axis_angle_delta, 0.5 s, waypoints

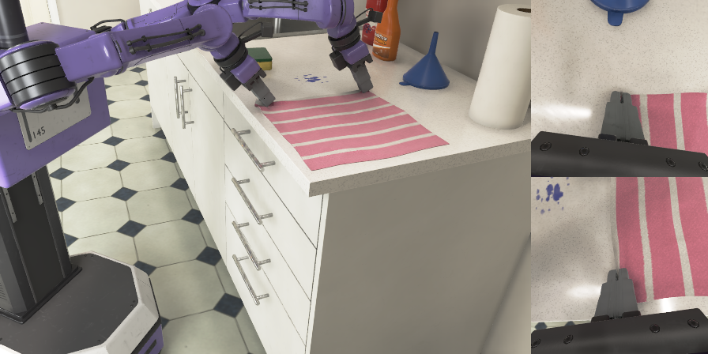R 538 205 929, 39 46 -79, 77 -64 0, 2. L 716 385 928, 38 32 -87, 65 -76 0, 2. Camera 920 -715 1360, -32 78 -54, 92 40 3

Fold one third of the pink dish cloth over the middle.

right position: -2.4 2.4 3.5; rotation: -0.45 0.89 0.11 0.3; gripper: 0.3
left position: -2.3 2.5 3.5; gripper: 0.3
